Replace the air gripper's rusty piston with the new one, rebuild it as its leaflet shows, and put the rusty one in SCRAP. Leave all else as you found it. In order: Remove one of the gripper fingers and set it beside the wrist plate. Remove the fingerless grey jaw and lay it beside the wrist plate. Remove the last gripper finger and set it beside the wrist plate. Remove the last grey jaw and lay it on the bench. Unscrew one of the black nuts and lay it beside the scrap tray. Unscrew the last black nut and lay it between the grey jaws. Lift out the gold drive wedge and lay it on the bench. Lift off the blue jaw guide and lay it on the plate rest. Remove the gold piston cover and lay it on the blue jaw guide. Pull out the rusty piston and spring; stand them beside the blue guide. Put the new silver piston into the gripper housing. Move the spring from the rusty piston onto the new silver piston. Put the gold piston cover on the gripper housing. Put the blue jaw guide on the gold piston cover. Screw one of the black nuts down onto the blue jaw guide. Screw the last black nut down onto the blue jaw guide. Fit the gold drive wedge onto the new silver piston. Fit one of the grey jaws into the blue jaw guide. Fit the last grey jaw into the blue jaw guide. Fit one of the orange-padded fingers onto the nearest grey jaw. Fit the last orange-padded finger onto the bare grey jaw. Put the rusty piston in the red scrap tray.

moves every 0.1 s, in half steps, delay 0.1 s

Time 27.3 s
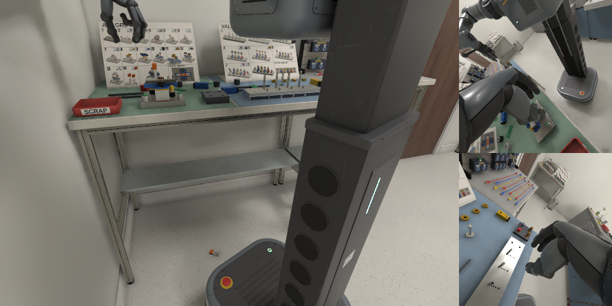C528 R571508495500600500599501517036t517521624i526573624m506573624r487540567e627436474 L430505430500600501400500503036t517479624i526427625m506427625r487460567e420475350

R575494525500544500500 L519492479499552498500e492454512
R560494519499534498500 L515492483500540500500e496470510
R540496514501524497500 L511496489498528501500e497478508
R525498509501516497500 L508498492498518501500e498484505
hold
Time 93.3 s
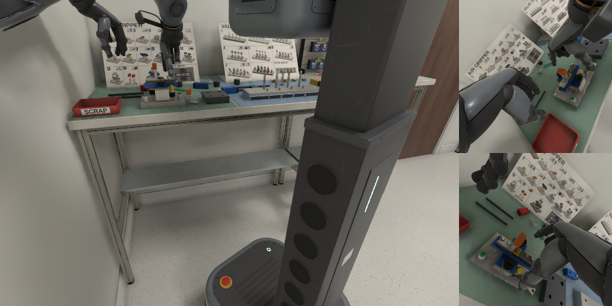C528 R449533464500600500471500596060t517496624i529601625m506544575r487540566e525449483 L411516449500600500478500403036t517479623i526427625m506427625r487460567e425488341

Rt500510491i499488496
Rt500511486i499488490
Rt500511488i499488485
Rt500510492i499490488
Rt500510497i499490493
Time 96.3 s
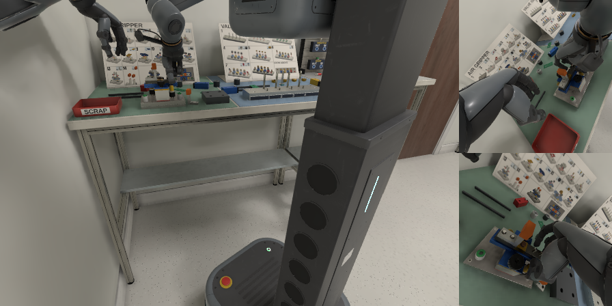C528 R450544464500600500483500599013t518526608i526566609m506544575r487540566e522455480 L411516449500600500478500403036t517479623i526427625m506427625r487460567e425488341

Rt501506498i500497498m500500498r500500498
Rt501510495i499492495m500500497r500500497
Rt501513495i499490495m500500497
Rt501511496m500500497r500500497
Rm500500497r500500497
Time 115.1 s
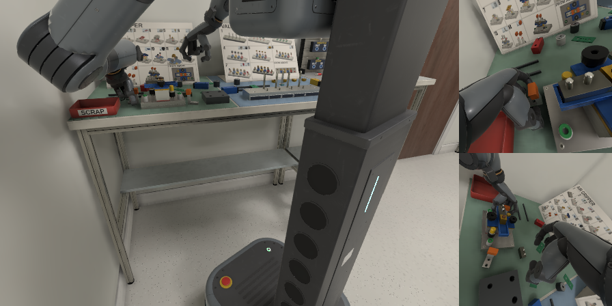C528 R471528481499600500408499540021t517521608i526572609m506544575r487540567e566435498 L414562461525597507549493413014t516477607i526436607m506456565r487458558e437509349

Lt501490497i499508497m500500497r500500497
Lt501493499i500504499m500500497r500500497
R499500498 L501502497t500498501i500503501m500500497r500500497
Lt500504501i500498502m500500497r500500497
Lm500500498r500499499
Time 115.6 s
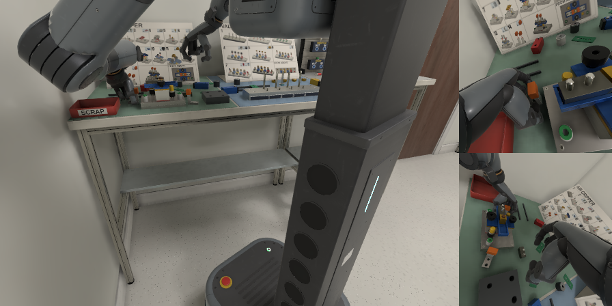C528 R471528481499600500408499540021t517521608i526572609m506544575r487540567e566435498 L414562462525596507549493413006t518470607i525440607m506456569r487459561e437509349

Lt500503501i500499501m500500501r500500501
L500502500t500498500r500500501
L500500500t500499500i500498500m500500501
Lt500501500i500497500
Lt500502500i500496500
L500500500t500503500i500496500
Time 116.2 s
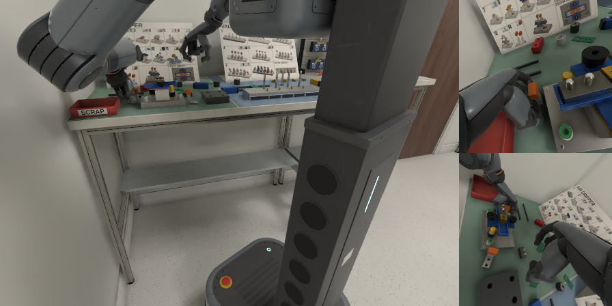C528 R471528481499600500408499540021t517521608i526572609m506544575r487540567e566435498 L414562462525596507549493413009t518473607i525438607m506456569r487459561e437509350

Lt500507501i501491501m500500502r500500502
Lt500507501i501489502m500500504r500500504
Lt500504501i501489502m500500505r500500504
Li501491502r500500504
Lm500500502
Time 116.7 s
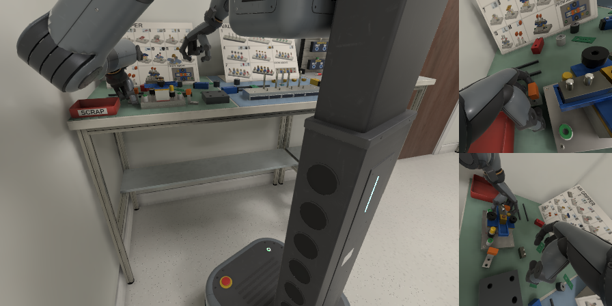C528 R471528481499600500408499540021t517521608i526572609m506544575r487540567e566435498 L414561462525596507549493413022t518480608i526427608m506456573r487459565e437509349

Lm500500501
Lm500500501
Li500497502
Lt500501500
Li500498502
hold
L500502500i500499502
L500490500
L500476500
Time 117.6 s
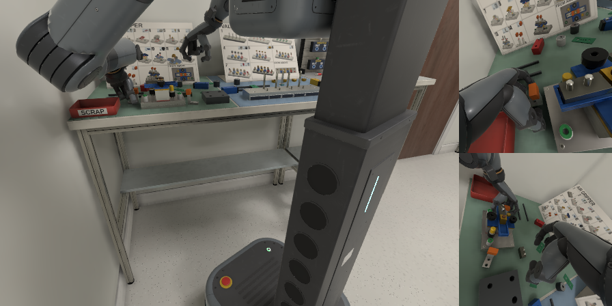C528 R471528481499600500408499540021t517521608i526572609m506544575r487540567e566435498 L414561461525596507549493413024t518481608i527424610m506456575r487459566e437509349

L501456502i500501500
L501444502i500503499
L500452500
L500466500i500502499
L501472502
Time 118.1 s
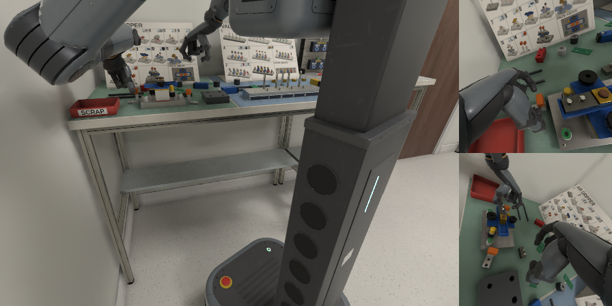C528 R471528481499600500408499540021t517521608i526572609m506544575r487540567e566435498 L414549462525596507549493413023t518481608i526427610m506456575r487459566e435506348

L503466501t500498499i500503499
L516448498499504507500t500496500i500505500
L530432494498506512500t500496500
L541434494497506514500t500496500
L543448493496506517500t500500499i500502499
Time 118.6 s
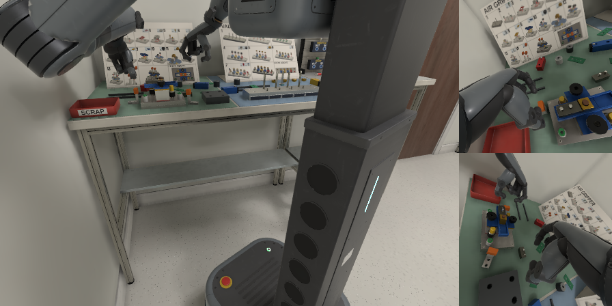C528 R471528481499600500408499540021t517521608i526572609m506544575r487540567e566435498 L419535461518598505546496412016t518477608i526432609m506456575r487459566e432502347

L539466495495506515500t500497499i500505498m500500498r500500498
L534482494496506512500t499500500i500501500m500499500r500501500e493490499
L537494495495506515500t500497499i500503499m500500499r500500499
L541502494495506515500t500500501i500497501m500500501r500500501
L536516494496506512500
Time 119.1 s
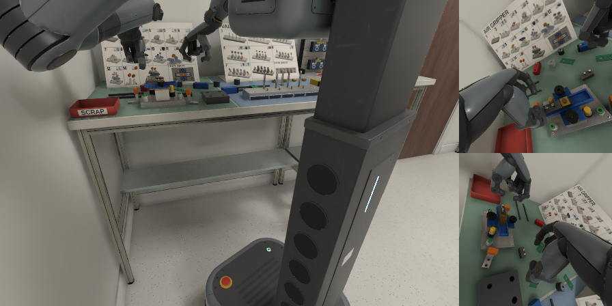C528 R471528481499600500408499540021t517521608i526572609m506544575r487540567e566435498 L429531459504600501542499409012t517474607i526435608m506456574r487460566e431501347

L526532496498504510500t500501501
L513536499
L504528498
L499516498
hold
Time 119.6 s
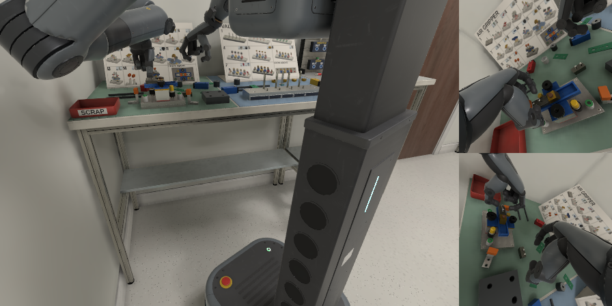C528 R471528481499600500408499540021t517521608i526572609m506544575r487540567e566435498 L432538458500600500541500409014t517475608i526432609m506456575r487460566e433504346

hold
hold
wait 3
L502510499t500499500i500501500
L502520499
L502522499
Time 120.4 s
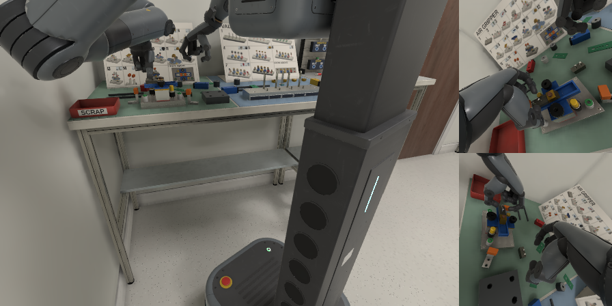C528 R471528481499600500408499540021t517521608i526572609m506544575r487540567e566435498 L433539458500600500541500409014t517475608i526432609m506456575r487460566e434505345

L500516500
L500510500
Lm500500501
Lm500500502
Lt500498500i500503500
Lt500493500i499508500
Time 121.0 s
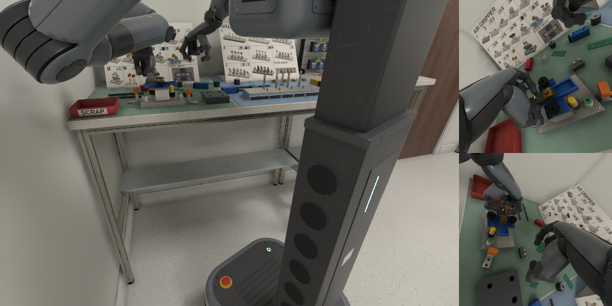C528 R471528481499600500408499540021t517521608i526572609m506544575r487540567e566435498 L433542458500600500541500409013t518474608i526433609m506456573r487460566e434505345

Lt500499500i500501500m500500501
Lt500496498i500503498m500499500r500500499
Lt501493496i500506496m500500497r500500497
Lt501490496i499509496
Lm500500497r500500497
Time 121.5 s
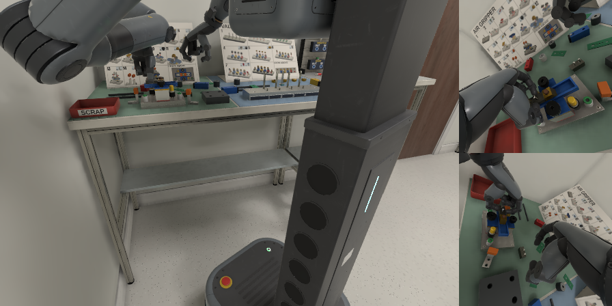C528 R471528481499600500408499540021t517521608i526572609m506544575r487540567e566435498 L433542458500600500541500409005t518469606i525438607m506456571r487460565e434505345

Li499508497m500500497r500500497
Lt501491497m500500497
Li499509496m500500497r500500497
Lm500500497
Lm500500497r500499497
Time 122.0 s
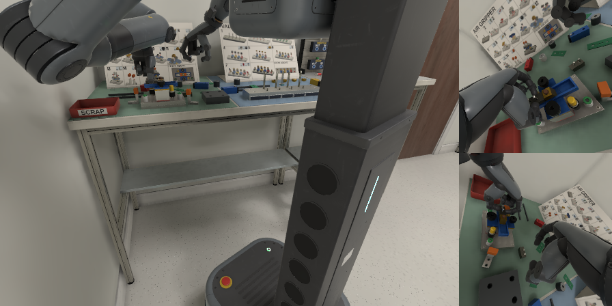C528 R471528481499600500408499540021t517521608i526572609m506544575r487540567e566435498 L433542458500600500541500409004t517468607i525438608m506456567r487460560e435505345

L500500500
L500498500m500499498r500499498
L500496500
L499492498t501493497i499508496r500499499
L499490498t502494498i500507497r500499499
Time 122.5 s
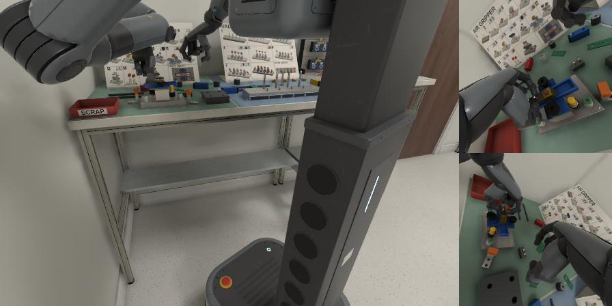C528 R471528481499600500408499540021t517521608i526572609m506544575r487540567e566435498 L433541458500600500541500409005t517468607i525438608m506455564r487458557e434505345

L500492500t501497499i500504499r500499499
L500494500
hold
Lt501496499i500505498
hold
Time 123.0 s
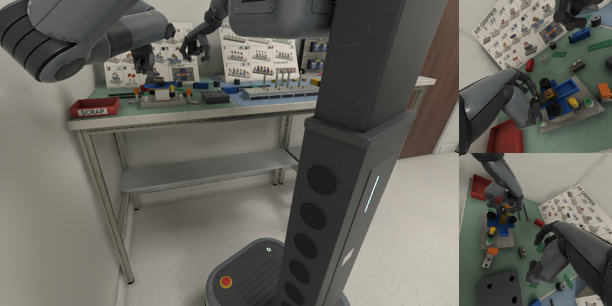C528 R471528481499600500408499540021t517521608i526572609m506544575r487540567e566435498 L433540458500600500541500409005t517468607i525439609m506455564r486457556e434505346

hold
L502500499
hold
hold
hold
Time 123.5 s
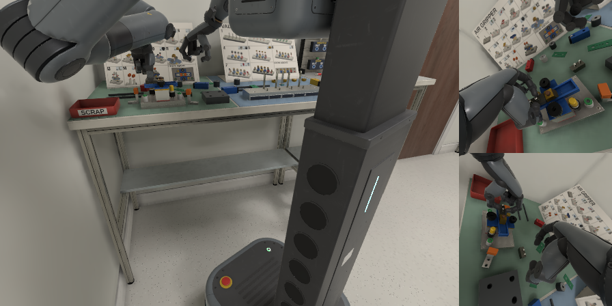C528 R471528481499600500408499540021t517521608i526572609m506544575r487540567e566435498 L433540458500600500541500409005t517468608i525439609m506455564r486457556e434505346

hold
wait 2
Lt501498499i500503499
L502498499t500501500i500501500
Li500499500
Lt500502500i500498500
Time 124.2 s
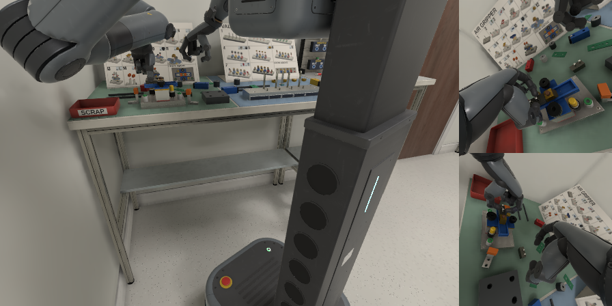C528 R471528481499600500408499540021t517521608i526572609m506544575r487540567e566435498 L433540458500600500541500409005t518469608i525439609m506455564r486457556e434505346

Lt500503500i500497500
Lt500505500i501495500m500501503r500501502
Lt500505500m500501507r500502506
Li500497500m500502507r500502508
Lm500500506r500502506
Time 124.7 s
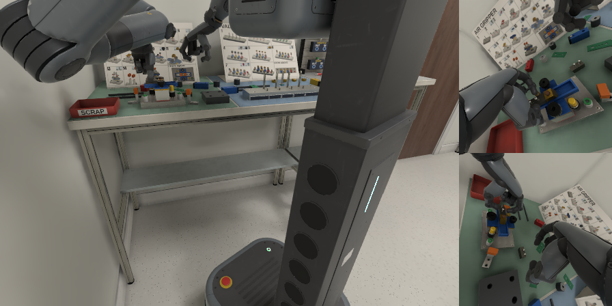C528 R471528481499600500408499540021t517521608i526572609m506544575r487540567e566435498 L433540458500600500541500409012t517474608i526434609m506456568r487459560e434505346

Li500499500m500500505r500500504
L500502500r500500503
L500508500
L502510499
L501510497
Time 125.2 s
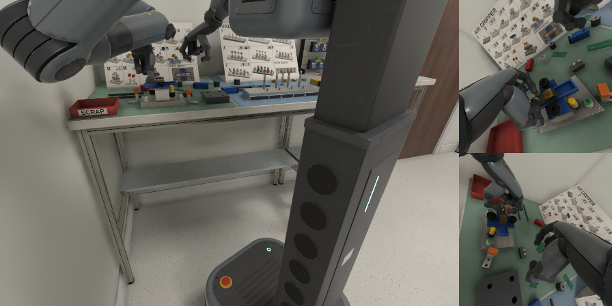C528 R471528481499600500408499540021t517521608i526572609m506544575r487540567e566435498 L433541458500600500541500409014t517475608i526432609m506457574r487460567e434505345

L499508498
hold
Lm500500502
hold
Lm500499502
Lm500499503
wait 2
L500506500t500494500i500506500m500500502
Lt500489500i499511500m500500501
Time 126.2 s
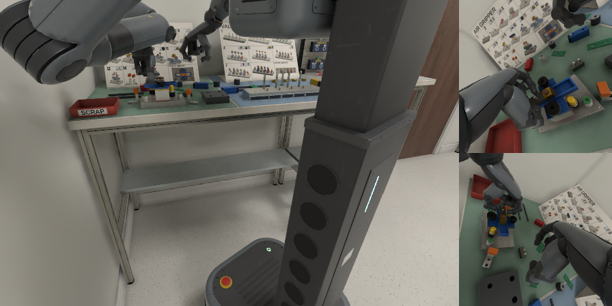C528 R471528481499600500408499540021t517521608i526572609m506544575r487540567e566435498 L433541458500600500541500409013t517474608i526433609m506456574r487460567e435505345

Lt500497499i500503499r500500499
Lt501495497i500504496m500500498r500500497
Lt501492495i499508494m500500497
Lt501491496m500500497r500500497
Lt501490496i499509496m500500497r500500497
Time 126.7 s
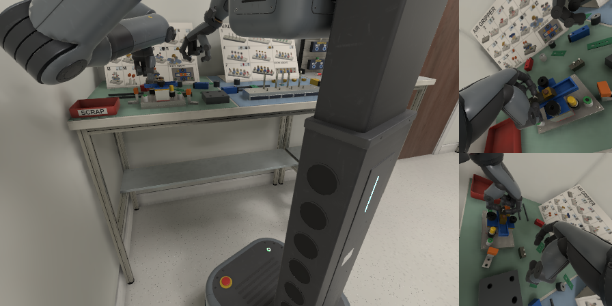C528 R471528481499600500408499540021t517521608i526572609m506544575r487540567e566435498 L433542458500600500541500409004t517468606i525438607m506456571r487460564e435505345

Li499510496m500500497r500500497
Lm500500497r500500497
Lm500500497r500500497
Lm500500497
Lt503485493i499515492m500500497r500499498
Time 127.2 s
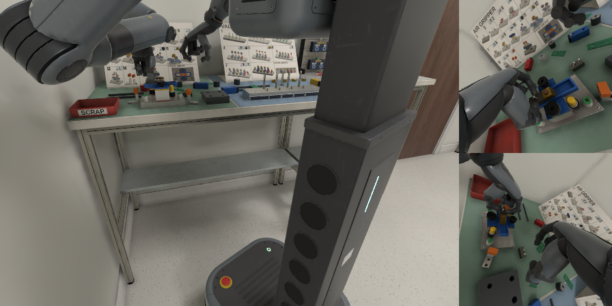C528 R471528481499600500408499540021t517521608i526572609m506544575r487540567e566435498 L433542458500600500541500409004t517468606i525438608m506456566r487460559e435505345

L500502500t503482491i498517490m500499498
Lt503481491i498518490m500499498r500499499
Lr500499499
Li499519489
Lt504481490r500499499
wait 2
L500500500
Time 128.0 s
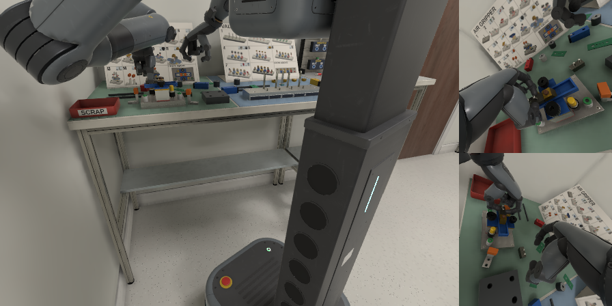C528 R471528481499600500408499540021t517521608i526572609m506544575r487540567e566435498 L433542458500600500541500409004t517468607i525438609m506455563r486457557e435505345

L500498500
hold
L499496498
L499494498
L500494500
L500494500
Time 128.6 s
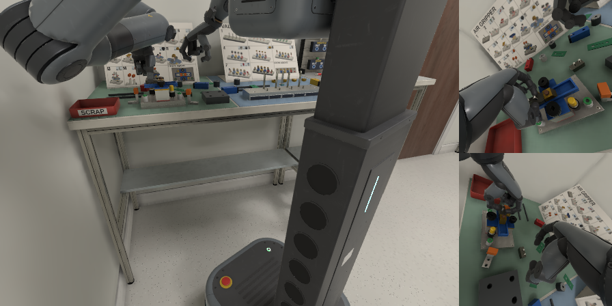C528 R471528481499600500408499540021t517521608i526572609m506544575r487540567e566435498 L433541458500600500541500409004t517468607i525438609m506455563r486457557e434505346

hold
hold
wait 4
L502496499
L502494499
L500492500
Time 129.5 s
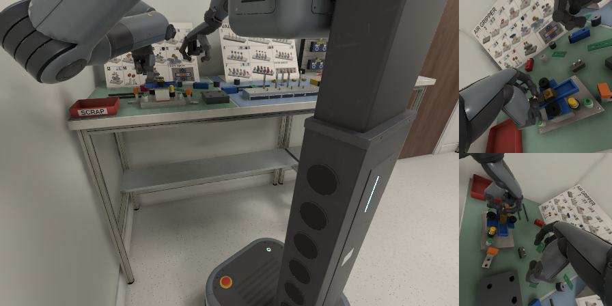C528 R471528481499600500408499540021t517521608i526572609m506544575r487540567e566435498 L433540458500600500541500409004t517468607i525438609m506455563r486457557e434505346

L500490500
L502488499
L502488499
L500488500
L500488500
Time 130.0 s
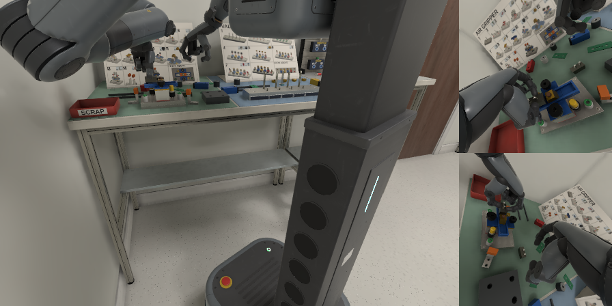C528 R471528481499600500408499540021t517521608i526572609m506544575r487540567e566435498 L433538458500600500541500409004t516467607i525439609m506455563r486457557e434504346

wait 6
L500498500
hold
hold
hold
L500488500
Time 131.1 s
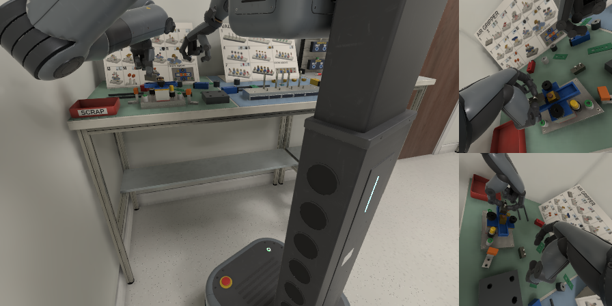C528 R471528481499600500408499540021t517521608i526572609m506544575r487540567e566435498 L433537458500600500541500409004t516467607i525439609m506455563r486457557e433504346

L500478500
L499474503
L498478510
L495488524
L490496539
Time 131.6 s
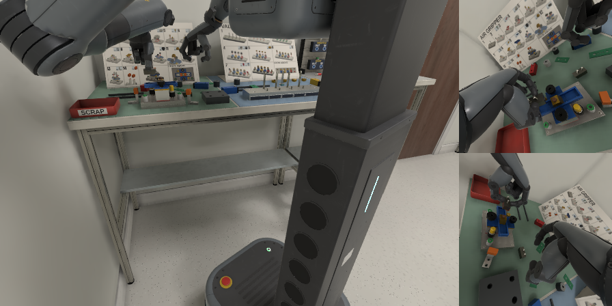C528 R471528481499600500408499540021t517521608i526572609m506544575r487540567e566435498 L432532461500600500541500409004t516467607i525439609m506455563r486457557e432503349

L484504550500498500500
L481508558
L480528567500498500500
L479546569500498500500
L480566562
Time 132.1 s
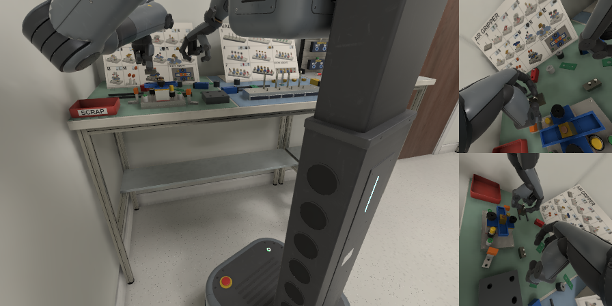C528 R471528481499600500408499540021t517521608i526572609m506544575r487540567e566435498 L427538477500600499542499409004t516467607i525439609m506455563r486457557e433504365

L484576550503498501500
L489572535e517512530
L495560524503498501500
L496546512t506481490
L499536503
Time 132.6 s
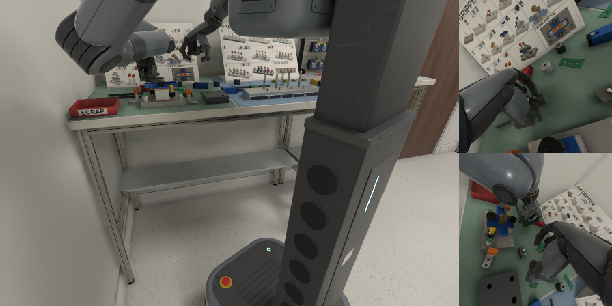C528 R471528481499600500408499540021t517521608i526572609m506544575r487540567e566435498 L425554486500600500543500410004t516467607i525439609m506455563r486457557e437507373

L500524500
L499514498500500500500
L499506498
hold
L502500499
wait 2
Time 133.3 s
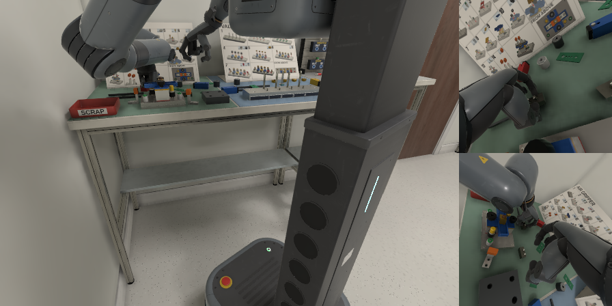C528 R471528481499600500408499540021t517521608i526572609m506544575r487540567e566435498 L425558486500600500543500410004t517467607i525439609m506455563r486457557e438508373

L500502500
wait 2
L500504500t504485492i499515491
Lt502495498i500505498
Lt500501500i500499500
Lt500502500
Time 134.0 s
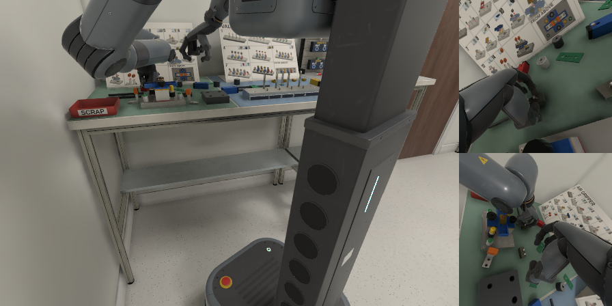C528 R471528481499600500408499540021t517521608i526572609m506544575r487540567e566435498 L425558486500600500543500410004t517468607i525439609m506455563r486457557e438509373

Lt500502500i500498500
Lt500502500i500497500
Lt500506500i500494500m500500502r500501502
Lt501510500i501492500m500501506r500501505
Lt501507501m500502507r500501505
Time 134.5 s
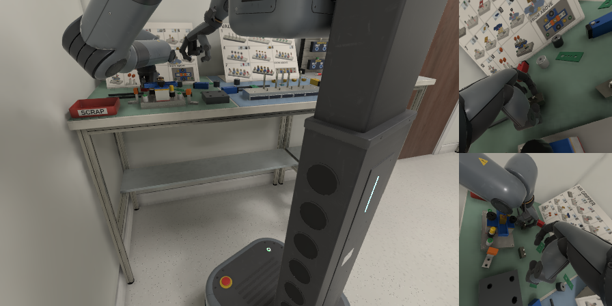C528 R471528481499600500408499540021t517521608i526572609m506544575r487540567e566435498 L425559486500600500543500410013t516473607i526433609m506455564r487458558e439509373

Li500497500m500501507r500501506
Lm500500506r500501505
Lm500500503r500501504
L500498500m500499503
L500488500m500499503r500500501
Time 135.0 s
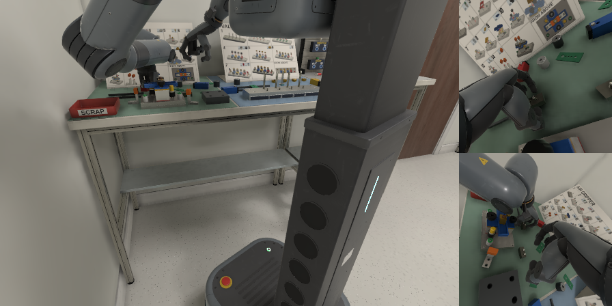C528 R471528481499600500408499540021t517521608i526572609m506544575r487540567e566435498 L425559486500600500543500410019t517479608i526429609m506457572r487460565e438509373

L500472500m500499504
L500448500m500500501
L500432500
L500428500
L500434500
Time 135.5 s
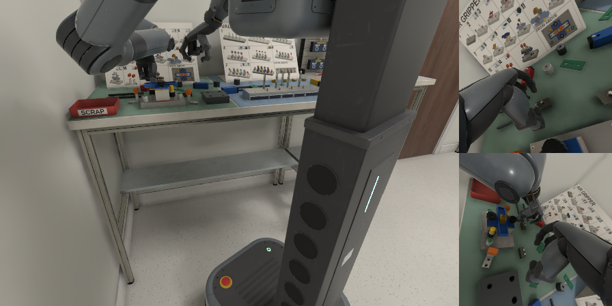C528 R471528481499600500408499540021t517521608i526572609m506544575r487540567e566435498 L424549486500600500543500410020t517479608i526429609m506456576r487460566e436506373

L501450502
L501468502
L500486500
hold
hold
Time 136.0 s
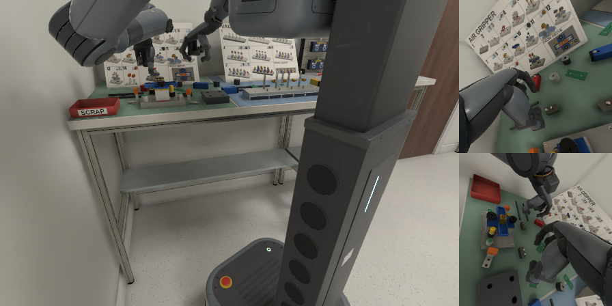C528 R471528481499600500408499540021t517521608i526572609m506544575r487540567e566435498 L425537486500600500543500410020t517479608i526429609m506456575r487460566e434503374

hold
Lt500502503i500497505
Lt500510511i501486513
Lt499524515i502474515
Lt500528510i502472508
Lt500523502
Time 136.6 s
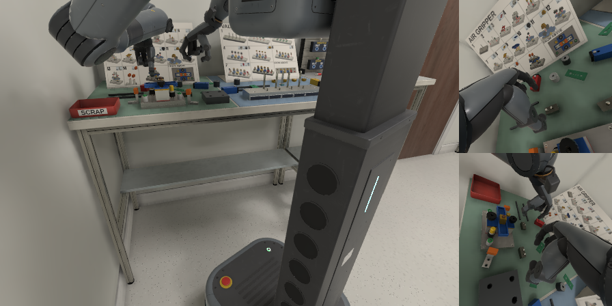C528 R471528481499600500408499540021t517521608i526572609m506544575r487540567e566435498 L425537486500600500543500410054t516500623i528402625m506456575r487460566e434503374

Lt501512499i501492499
Lt500506499
hold
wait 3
L503494497500506500500t500489502i499509502
L504490494500514500500t500484502i499514502
